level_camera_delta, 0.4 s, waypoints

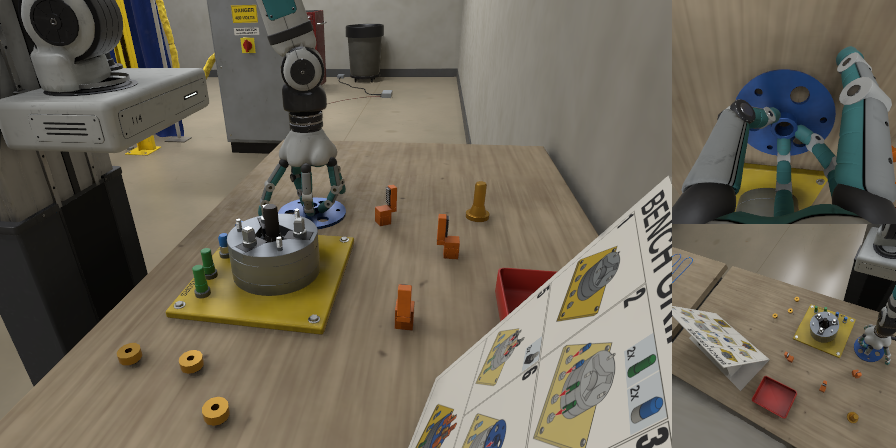R -61 371 804, 0 100 -1, 55 -1 -83, 26, tips 0 -21 146, 90 -30 145, 12 17 146, -13 17 146, -89 -29 145. Base. Camera 392, -2 46 89, 100 4 0

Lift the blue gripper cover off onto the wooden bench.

R500500500500499500506t500496500i500500500m502503500r498503500l499500500 B500500500
